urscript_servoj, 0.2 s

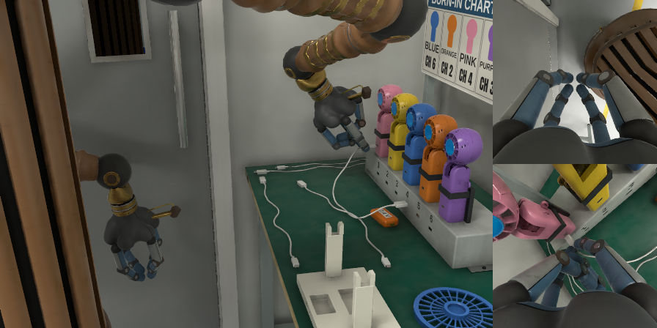R joints -3 78 -109 72 48 -82 -64, 779 114 910, 53 -28 -80, -70 38 -60, 0, tips 0 35 115, 10 0 180, 0 -7 139, -10 0 179. L joints -34 -54 11 127 5 -66 137, 205 281 670, 16 0 -99, 34 -94 6, 16, tips 0 18 179, 18 0 178, 0 -18 179, -17 0 178. Torso joints 423. Base. Camera -193 -755 1386, 52 76 -38, 81 -58 -4
servoj([-0.0609, 1.3601, -1.9022, 1.2571, 0.8409, -1.4378, -1.1137]) # right
rq_move(255) # right
set_thumb([0.000, 0.035, 0.115]) # right
set_index([0.010, 0.000, 0.180]) # right
set_middle([0.000, -0.007, 0.139]) # right
set_ring([-0.010, 0.000, 0.179]) # right
servoj([-0.6006, -0.9389, 0.1942, 2.2176, 0.0890, -1.1468, 2.3838]) # left
rq_move(234) # left
set_thumb([0.000, 0.018, 0.179]) # left
set_index([0.018, 0.000, 0.178]) # left
set_middle([0.000, -0.018, 0.179]) # left
set_ring([-0.017, 0.000, 0.178]) # left
set_torso([0.423])
set_base([0.000, 0.000, 0.0000])

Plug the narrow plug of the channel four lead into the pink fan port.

servoj([-0.0571, 1.3611, -1.9010, 1.2504, 0.8406, -1.4324, -1.1218]) # right
set_thumb([0.000, 0.034, 0.121]) # right
set_index([0.002, -0.002, 0.175]) # right
set_middle([0.000, -0.014, 0.129]) # right
set_ring([-0.002, 0.000, 0.174]) # right
servoj([-0.6007, -0.9383, 0.1940, 2.2177, 0.0887, -1.1479, 2.3840]) # left
set_thumb([0.000, 0.017, 0.178]) # left
set_index([0.018, 0.000, 0.179]) # left
set_ring([-0.018, 0.000, 0.178]) # left
set_base([0.000, 0.000, -0.0001])
